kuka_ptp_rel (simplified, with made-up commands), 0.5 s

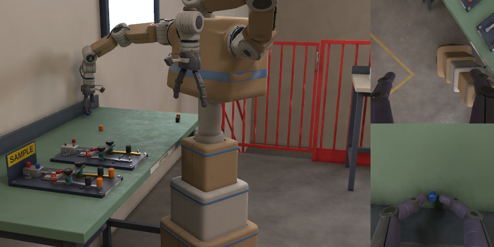R joints 84 80 -125 53 -50 20 33, 228 -727 881, 4 -6 -100, 77 64 -1, 21, tips 0 -18 146, 0 20 146. L joints 143 41 -128 117 -74 34 -112, 338 313 1154, 0 0 -100, 0 -100 0, 126, tips 0 75 146, 0 -74 147. Torso joints 590. Base. Camera 1175 1456 1472, -56 -78 -27, -81 58 0

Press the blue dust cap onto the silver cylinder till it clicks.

R: PTP_REL {A1 -0.02, A2 -0.04, A3 -0.03, A4 -0.05, A5 0.02, A6 0.05, A7 0.02}
R: GRIP(0.0)
R: SET_thumb({thumb_x 0.0, thumb_y 5.6, thumb_z 0.0})
R: SET_index({index_x 0.0, index_y -6.6, index_z -0.3})
